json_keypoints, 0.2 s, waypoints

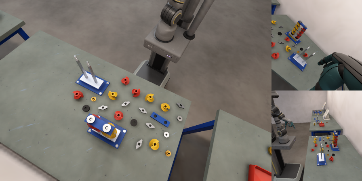R 303 -247 1198, 0 0 -100, 100 0 0, 61, tips 13 -11 103, 13 89 104, 5 36 63. Base. Camera 828 178 1502, -39 -16 -90, -53 85 8
{"arm": {"points": [303.0, -247.0, 1318.2, 263.0, -247.2, 1198.1, 343.6, -247.2, 1198.3], "thumb": [12.7, -10.6, 103.2], "index": [13.0, 88.8, 103.9], "middle": [5.0, 36.4, 62.6]}, "base": [0.0, 0.0, 0.000]}

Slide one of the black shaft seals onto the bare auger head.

{"arm": {"points": [303.7, -248.1, 1317.8, 263.7, -248.3, 1197.7, 344.2, -248.3, 1197.9], "thumb": [12.6, -10.3, 103.3], "index": [12.9, 88.9, 104.2], "middle": [4.8, 36.2, 62.9]}, "base": [29.0, -44.0, 0.019]}
